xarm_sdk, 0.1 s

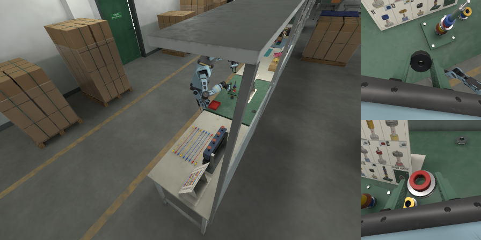R 499 -275 999, 83 11 -55, 14 -99 0, 56. L 461 156 1084, 31 -38 -87, -77 -64 0, 38. Base. Camera 442 -2267 2272, -28 67 -69, 94 32 -7
right.set_servo_cartesian([498.6, -274.8, 998.8, 180.0, -56.9, 7.8])
right.set_gripper_position(429)
left.set_servo_cartesian([460.5, 155.5, 1083.8, 179.7, -29.0, -50.3])
left.set_gripper_position(296)
base.move(0.0, 0.0, 0.0)

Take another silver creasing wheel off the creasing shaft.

right.set_servo_cartesian([498.0, -289.0, 965.1, 179.6, -57.0, 5.6])
right.set_gripper_position(350)
left.set_servo_cartesian([460.5, 155.7, 1084.2, 179.7, -29.0, -50.3])
left.set_gripper_position(251)
base.move(0.0, -0.1, 0.0)
